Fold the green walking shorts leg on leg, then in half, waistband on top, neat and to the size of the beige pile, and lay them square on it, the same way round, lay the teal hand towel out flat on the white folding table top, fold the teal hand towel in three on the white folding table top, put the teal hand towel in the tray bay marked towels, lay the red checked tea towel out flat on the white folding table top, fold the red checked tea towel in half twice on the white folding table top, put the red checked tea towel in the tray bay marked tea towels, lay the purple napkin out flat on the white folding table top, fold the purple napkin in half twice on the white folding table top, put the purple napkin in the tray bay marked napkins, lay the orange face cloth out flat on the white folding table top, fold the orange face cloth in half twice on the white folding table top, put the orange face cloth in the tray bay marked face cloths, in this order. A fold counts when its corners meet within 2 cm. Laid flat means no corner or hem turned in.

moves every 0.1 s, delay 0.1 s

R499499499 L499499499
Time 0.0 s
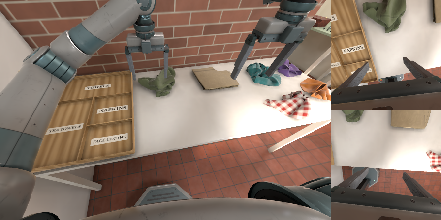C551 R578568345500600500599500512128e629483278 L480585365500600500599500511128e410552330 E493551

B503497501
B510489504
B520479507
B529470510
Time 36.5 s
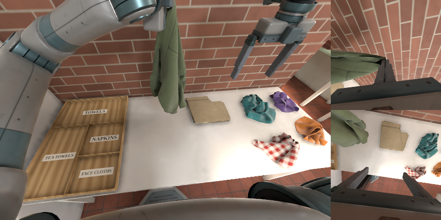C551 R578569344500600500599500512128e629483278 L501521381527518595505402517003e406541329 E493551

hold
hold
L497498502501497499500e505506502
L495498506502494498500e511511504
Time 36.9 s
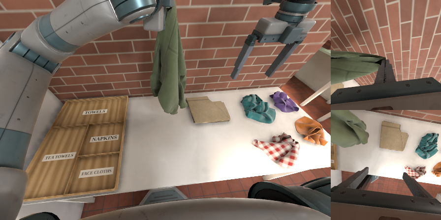C551 R578569344500600500599500512128e629483278 L501521381527518595505402517003e406541329 E493551

L493500512502491497500e517517506
L491500516502489496500e519520507
L489501519503487496500e523522507
L488502520503486496500e525526507
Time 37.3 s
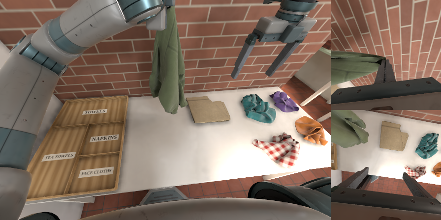C551 R578569345500600500599500512128e629483279 L499521386519516597500401516003e412547331 E493551

L489503520503486496500e529529506
L489502520503485496500e531528506
Re498501503 L489501520503485496500e532527505
L489500520503485496500e531527504
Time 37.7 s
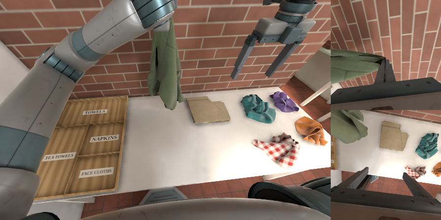C551 R578569344500600500599500512128e629483278 L497522392506514599495401514003e418553332 E493551

Re499498504 L488500519503486495500e530526502
L487502519503486496500e530526501
L488501518503486496500e531524500
L489502517503486496500e533523499
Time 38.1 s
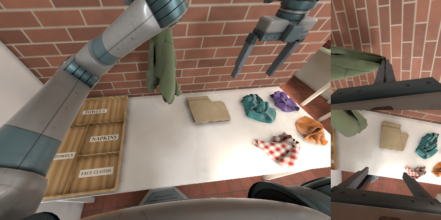C551 R577568344500600500599500512128e629483278 L493522399491511599489401510003e428560333 E493551

L489502517503486496500e533522498
L490502516503486496500e532520497
L490502514503488496500e528516497
L492501511503490497500e523513497
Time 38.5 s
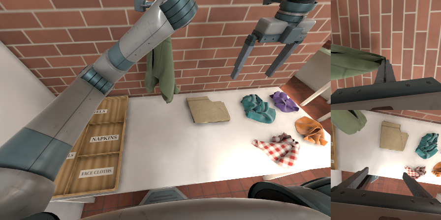C551 R577569344500600500599500512128e629483278 L490524405477510597483402506003e438567333 E493551

L494500506
hold
hold
hold
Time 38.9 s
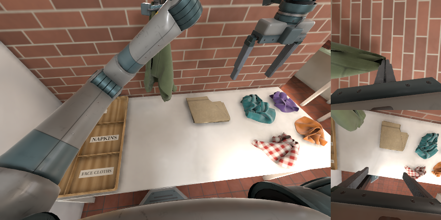C551 R577569344500600500599500512128e629483278 L488525408469509595481402503003e443571332 E493551

hold
hold
hold
hold
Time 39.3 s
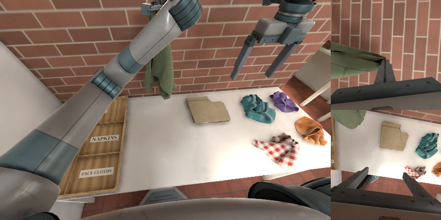C551 R577569344500600500599500512128e629483278 L488525408469509595481402503003e443571332 E493551

hold
R502499498
R505499498501501500500
R510500498502502500500
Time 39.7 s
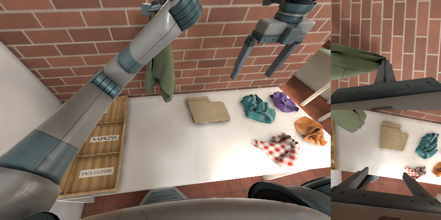C551 R578569344500600500599500512128e629484278 L488525408469509595481402503003e443571332 E493551

R514501497503503500500
R518501497504504500500
R521502496505504500500
R524504496506504500500
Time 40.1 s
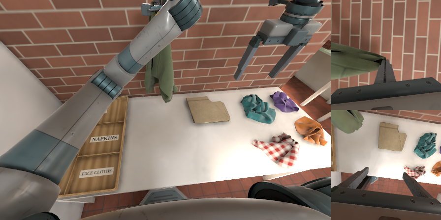C551 R582570344499600502600500509128e632486275 L488525408469509595481402503003e443571332 E493551

R526506495506505500500
R528508495506505500500e521519478
R529510495507506501500e522522476
R529512494507505501500
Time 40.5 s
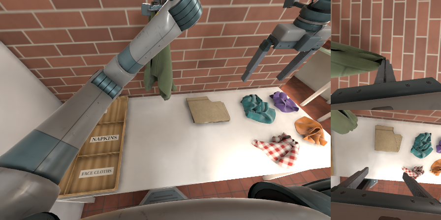C551 R590572343499600509600500504128e639491269 L488525408469509595481402503003e443571332 E493551

R527514494508505502500
R525517495508505502500
R521521496509504503500
R516523497509503503500
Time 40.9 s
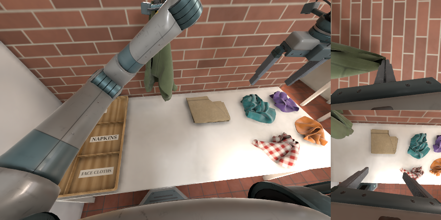C551 R600576342497598518600503498128e649503258 L488524408469509595481402503003e443570332 E493551

R510525499509502504500
R503526501510501505500e522550488
R496527503510500505500e521554492
R488527506511499506500e518558497
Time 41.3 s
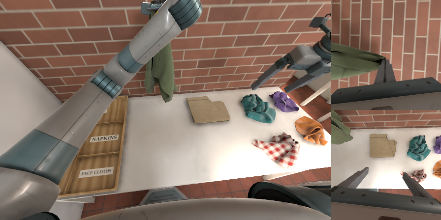C551 R603585342493596528600509496128e657518253 L488524408469509595481402503003e443570332 E493551

R480526509511498506500e515560503
R471524511512496506500e512562509
R463521514512494507500e508562516
R455517516513493507500e505562522
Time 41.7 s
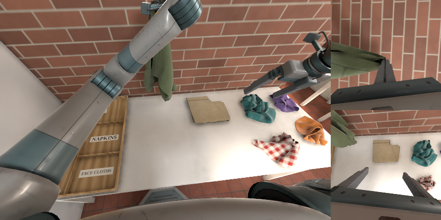C551 R599592345487592538599515499128e660531253 L488524408469509595481402503003e443570332 E493551

R448513517513491507500e501561528
R441508517514490507500e496559534
R436504517514489506500e491555541
R432500516514489505500e487551546
